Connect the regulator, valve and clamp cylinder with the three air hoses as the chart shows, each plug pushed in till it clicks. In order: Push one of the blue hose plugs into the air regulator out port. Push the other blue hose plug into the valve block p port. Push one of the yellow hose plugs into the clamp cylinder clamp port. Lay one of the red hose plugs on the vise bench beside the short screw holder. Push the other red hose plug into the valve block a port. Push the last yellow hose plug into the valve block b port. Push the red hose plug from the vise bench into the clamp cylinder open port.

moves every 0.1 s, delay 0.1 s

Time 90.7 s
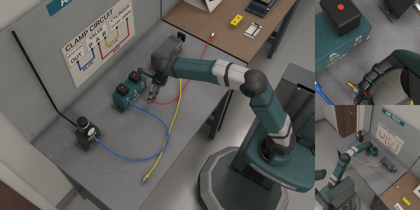C558 R494794446463579451530560574010t515533624i521559625m504558625e586716411

R498507500496514496500
R499506500497511497500
R499504500498508498500
R500503500499506498500
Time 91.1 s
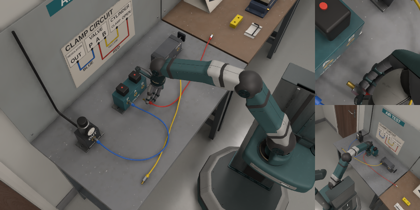C558 R493797446459579454545561565010t515533624i521559625m504558625e583718412

hold
hold
hold
hold
hold
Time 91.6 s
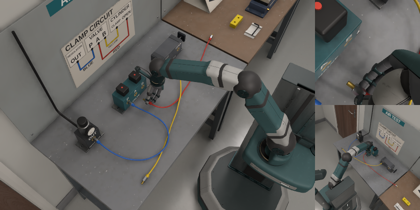C558 R493797446459579455547561564010t515533624i521559625m504558625e583718412

hold
R495500503500501501500
R490500507501501502500
R487501510501501502500
R486501510501501502500
R486500510501501502500
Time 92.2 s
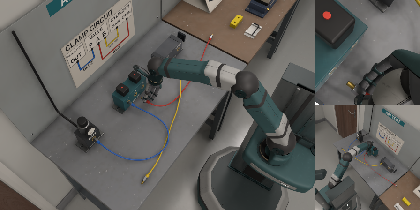C558 R489798449457579456547561564010t515533624i521559625m504558625e579721414

R489500508501501502500
R492500506
R494500504
R495499503
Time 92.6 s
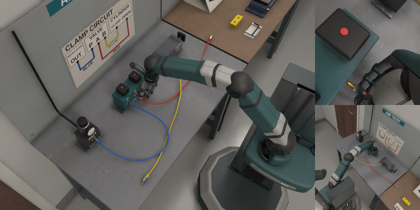C558 R485798452455578457546562564010t515533624i521559625m504558625e577724415

R496499503
hold
hold
R499500500
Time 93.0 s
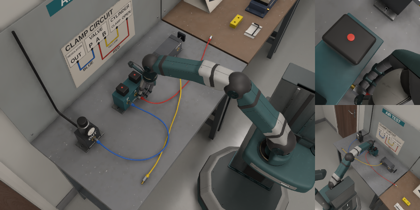C558 R483797453455578457546562564010t515533624i521559625m504558625e576725416

hold
R499500501500501501500t505523491i499486494m501492497
R497500502t506532484i499479490m501489495
R495499503t506533484m501488495
R493499503500500500500t506534483i498477489m500487494
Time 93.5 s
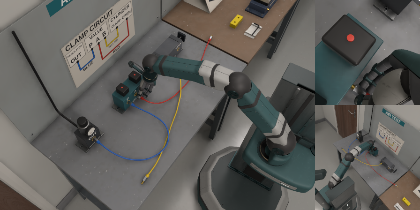C558 R483798453454578458546562564010t515533624i522559625m504558625e576725416

R491498503m500486494
R490497502
R490499502
R490499503t510534484
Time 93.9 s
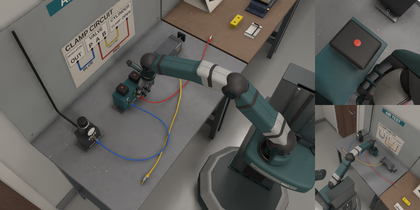C558 R481797454454578457547562563009t512534623i518559625m503558625e574728417

R489499503t507533484i502477490
R489499502
R490499502
R491498500501499502500
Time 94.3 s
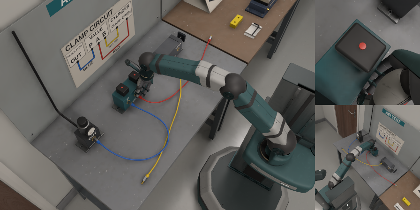C558 R480797455455578457547562563009t511536623i523560625m503559626e572730418

R491498500
hold
hold
R494499500t507527488i497479491m501487494
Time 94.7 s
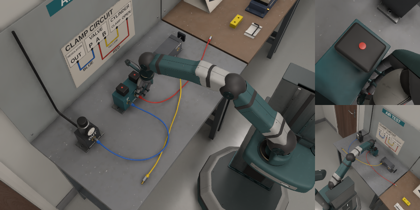C558 R480797455455578457547562563009t512536623i523560625m503559626e572730418

R498499499t506524490i497482492m501488494
R500500499t506521492i497484494m501489495
R502500498t505519493i498485494m501490495
R503500497t504518494i499486495m501491496
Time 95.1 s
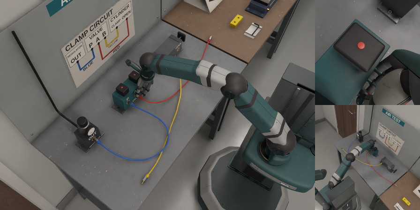C558 R481797455454578458546562564010t513535623i521560625m503559626e573728418

R503500497500500500500t503518494i500487495
R503500497t503517494i499488496m501492497
Rt502517494i499488496m501493497
R502500497t501517494i499489496
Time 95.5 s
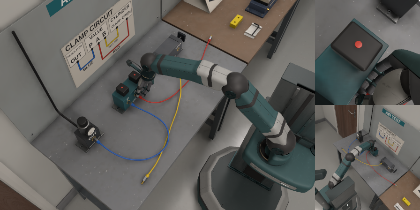C558 R481797455453578458546562564010t514534624i521560625m504558626e574727417

hold
R500499500500500500500
hold
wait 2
R501500499t500514495i499491497m500494497
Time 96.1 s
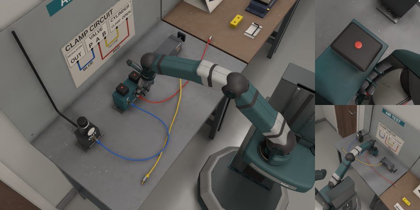C558 R481797455453578458546562564011t514533624i522560625m505559626e574727417

Rt500506498i500496499m500497499
Rt500499500i500501500m500501500
Rt500497500i500503500m500503500
Rt500496500i500505500m500505500
Rt500492500i500508500m500510499
Rt501494500i499505500m500507499
Rt501497500
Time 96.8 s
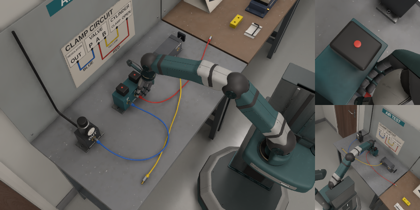C558 R481797455453578458546562564024t514528624i522567625m504566626e574727417

R500499500
R505492502
R512484504
R519476500501496501500
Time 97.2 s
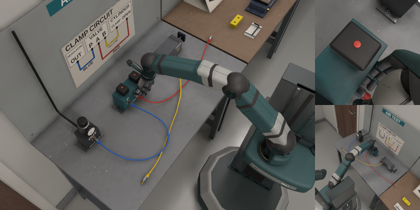C558 R483795455453578458546562564027t515526624i521568625m504568625e576725417

R521471493503490502500
R520475488504485503500
R519484487505484503500
R517490487505483503500
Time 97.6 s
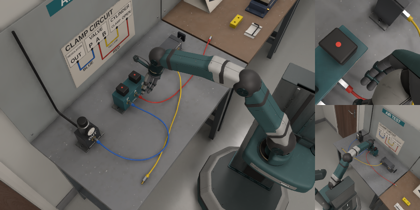C558 R491785452457578455533560572027t515526624i521568625m504568625e587715412

R517492486505483503500
R516494486506483503500
R516495486506483503500
R516495486506483503500
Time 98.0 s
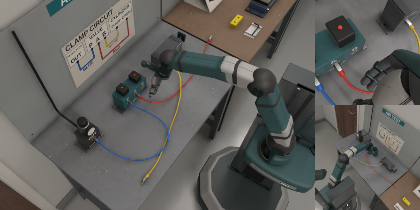C558 R497782447464580451514556582027t515526624i521568625m504568625e594710408

R516495486507483503500
R517495486507483503500
R517496485507483502500
R515496486506485502500
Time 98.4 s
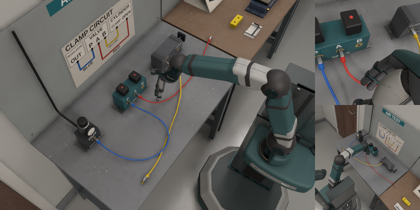C558 R504781441472583451491548587027t515526624i521568625m504568625e603706403

R513497488505488501500
R510498491503492501500
R507500493502494500500
R504500496501497500500
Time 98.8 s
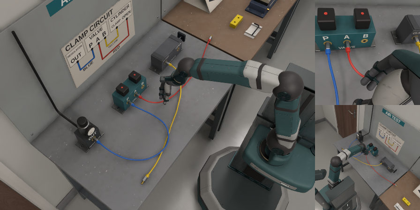C558 R511779436479586454473540587027t515526624i521568625m504568625e611703399

hold
R500500500500500500500
hold
R500500500
B504500499
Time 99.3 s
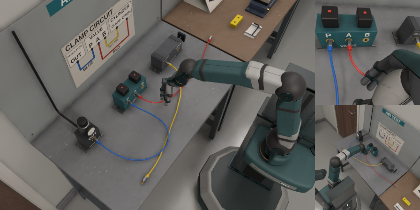C558 R511780436480586454471540587027t515526624i521568625m504568625e611703399

B513500497
B525500493
B537499487
B547499482
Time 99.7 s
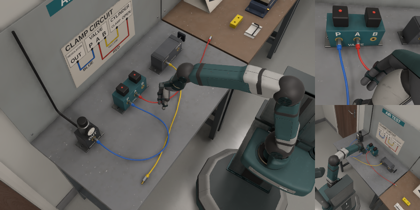C558 R507779429480586454471540587027t515526624i521568625m504568625e609703394

B555498482
B561498481
B566497482
B569497483
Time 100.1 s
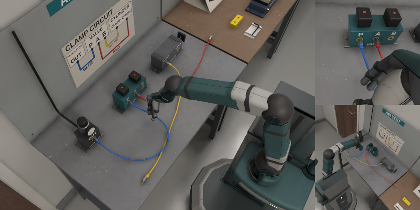C558 R496779414478586454474540588027t515526624i521568625m504568625e597703377

B570497484
B568497487
B565498488
B559498491
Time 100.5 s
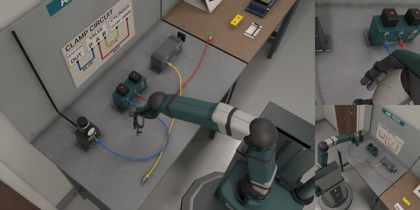C558 R481780397476586456478540589027t515526624i521568625m504568625e580703355

B552498492
B543498494
B533498497
B521499500
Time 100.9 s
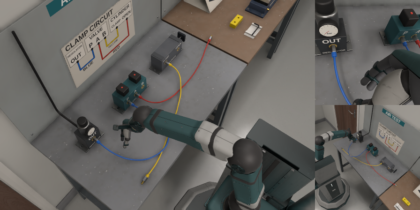C558 R469780384475586456481540590027t515526624i521568625m504568625e566703338

B510499502
hold
hold
hold
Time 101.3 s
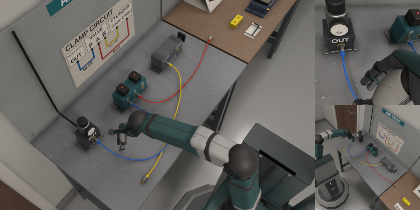C558 R467780381475586456481540590027t515526624i521568625m504568625e563703334

hold
R508500494501497500500 B500500500
R517500488503494501500
R523499483505490501500
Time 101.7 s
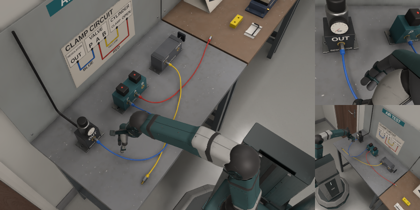C558 R469780380476587456478539589027t515526624i521568625m504568625e564702333

R524499482507486501500
R522500482508484501500
R520500483509484501500
R518501484508485501500
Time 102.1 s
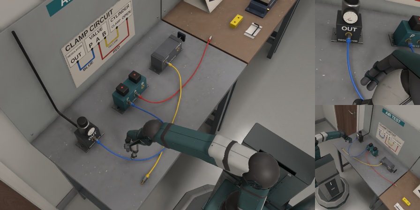C558 R480780372483591463458527586027t515526624i521568625m504568625e577700325

R517502486508485500500
R516505486509485500500
R514508487509485501500
R513511488510485501500
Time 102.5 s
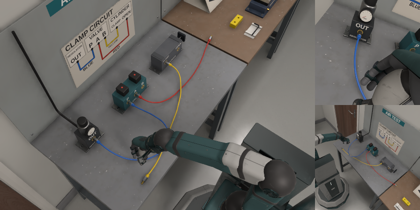C558 R486781367489595471442517579027t515526624i521568625m504568625e584700321

R512514489510485500500
R511516490510485500500
R509518491510486500500
R507518492508488500500
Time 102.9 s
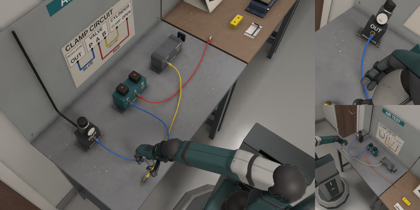C558 R492789363494599485424505565027t515526624i521568625m504568625e591701318

R505515494507491500500
R503511496505493500500
R502508498503496500500
R501504499501498500500
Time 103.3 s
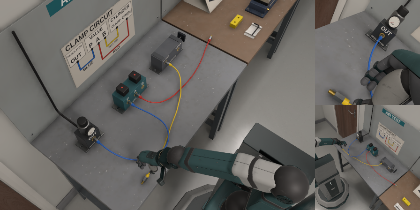C558 R493793362495599491418500557027t515526624i521568625m504568625e592701317

hold
hold
hold
R498507497500499500500
R497514495500498500500
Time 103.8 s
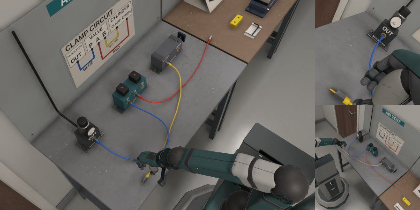C558 R493794362495600492417500556027t515526624i521568625m504568625e591701318

R496521493500498500500
R495525492500498500500
R496523494500498500500
R497518496
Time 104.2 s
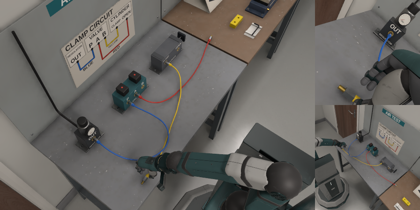C558 R492803359495600492415501553027t515526624i521568625m504568625e585700321

R499512498
R500507499
R500504499
hold
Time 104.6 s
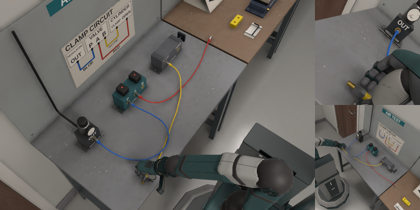C558 R491807358495600492415500553027t515526624i521568625m504568625e583700322

R500501499500500500500
Rm499500501
Rt500504501i500495500m500496501
hold
Ri500495500m500495500
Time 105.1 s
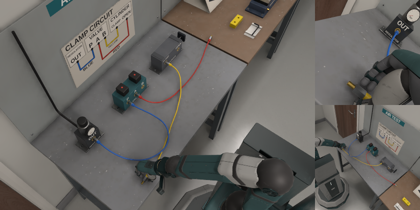C558 R491807358494600492415499552022t515528625i521565626m504567626e583700322

Rt500505500i500494500m500494500
Rt500506500i500495500m500494500
Rt500506500i500494500m500495500
Rt500501499i500499499m500494499
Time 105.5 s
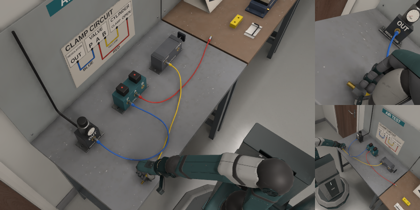C558 R491807358494600492415499552014t515532625i521561626m504562626e583700322

Rm500494499
Ri500500499m500495500
Rt501509498i500495499m500500499
Rt502517496i500490498m500498499
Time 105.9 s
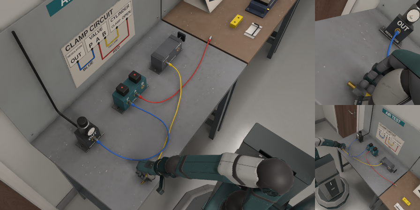C558 R491807358494600492415499552014t515531624i521561625m504559626e583700322

Rt502524492i499485495m500495497
Rt502523492i499484494
Rm500493497
hold
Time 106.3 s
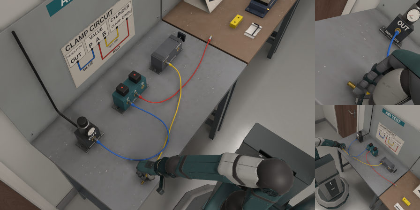C558 R491807358495600492415500552010t514534624i522560626m504560625e583700322

hold
R502489502499502500500
R503478505498504499500
R506471508495509499500
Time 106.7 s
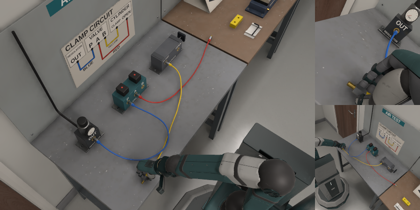C558 R492803359495599491416501555010t514534624i522560626m504559625e586700321

R508474511492514498500
R508478513490516498500
R508481514490517498500
R509483514491517498500
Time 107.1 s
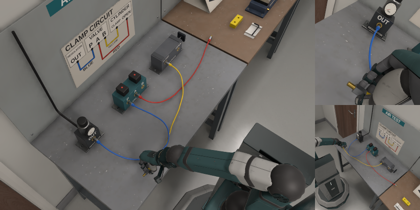C558 R495794363494598479430511571010t514534624i522560626m504560625e590701318

R509484514491517498500
R509484513491517498500
R509484513491517498500t504522492m501493497
R510484513491517498500
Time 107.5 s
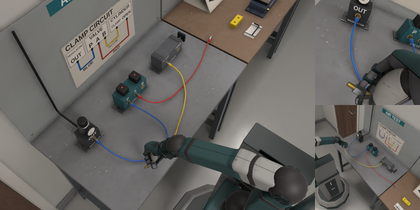C558 R498787367489594468450522583010t514534624i522559626m504560625e591701317

R509484513492517498500
R508486512493514498500
R507489510495512498500
R505493507496508499500
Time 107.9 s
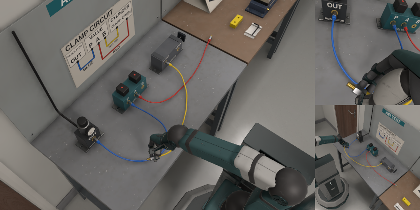C558 R501781371485591462467532589010t514534624i522559626m504560625e591701316

R503495505498505499500
hold
R501499501500501500500
hold
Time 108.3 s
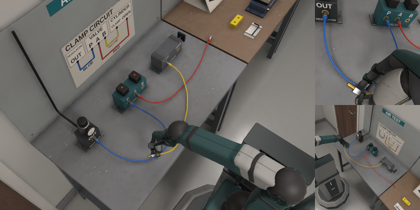C558 R502780373483590460473534590010t514534624i522559626m504560625e590701316

Rt505522492
B499500500
B493500500
B481500500
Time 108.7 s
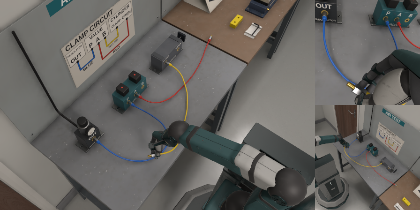C558 R502780373483590461473534590010t515534624i522559626m504560625e591701317

R501500501 B466500500
B454500500
B445500499
B439500499
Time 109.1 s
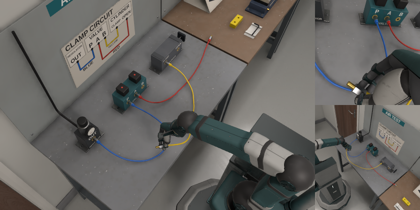C558 R511780384483590461473534590010t515534624i522559626m504559625e598701326

B435500500
B437500500
B442500500
B451500500
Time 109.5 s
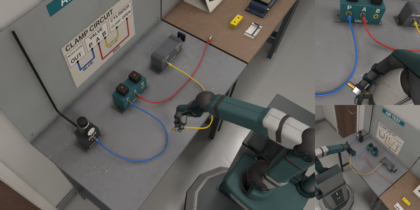C558 R529780407483590460473534590010t515534624i522559626m504559625e618701350

B461500500
B475500500
B489500500
hold
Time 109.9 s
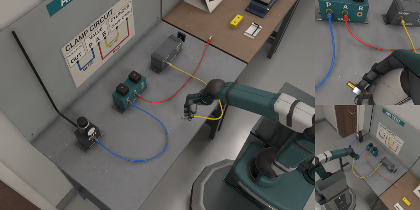C558 R537780416482590460473534590010t515534624i522559626m504559625e625701359

hold
hold
hold
hold
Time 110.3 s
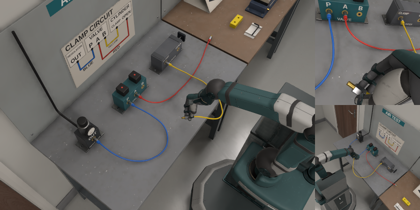C558 R537780416483590461473534590010t515534624i522559626m504559625e625701359

R492501509499503500500
R484502520497507499500
R476505529494512498500
R473507533492516498500
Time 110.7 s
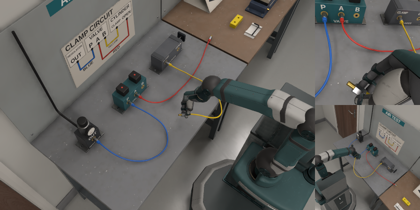C558 R531780422480589458482539590010t515534624i522559626m504559625e617700366

R474508534492518498500
R475509533492518498500
R475509531493517498500
R476510530493517497500
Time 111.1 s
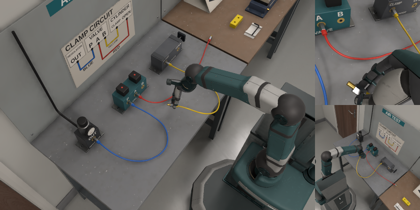C558 R521783434473585454504549587010t515534624i522559626m504559625e604701376

R476511530493518497500
R476513530493518497500
R476515529494518496500
R477518528494517496500
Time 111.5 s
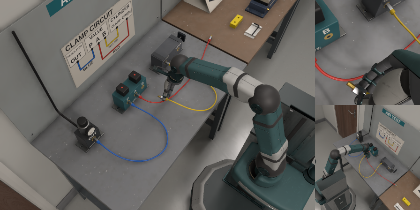C558 R510788446465581453528556578010t515534624i522559626m504559625e590707389

R480519524495515497500
R485518518496512497500
R490514512498508498500
R493510508499505499500
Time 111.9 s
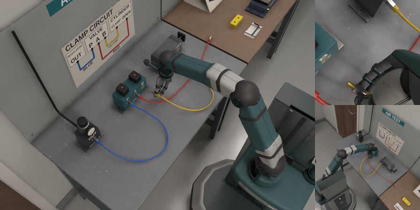C558 R502796456461580455546560566010t515534624i522559626m504559625e577717401

R497504504500503500500
R499501501
hold
hold
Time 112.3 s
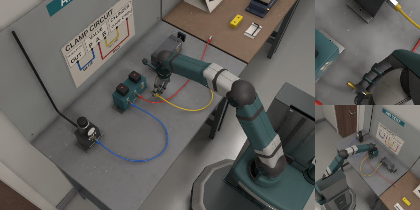C558 R501797457459580456548560564010t515534624i522559626m504559625e576718402

R496500503500501500500t505522492i498484494
R491500507
R487500510499502499500
R485500510499503499500
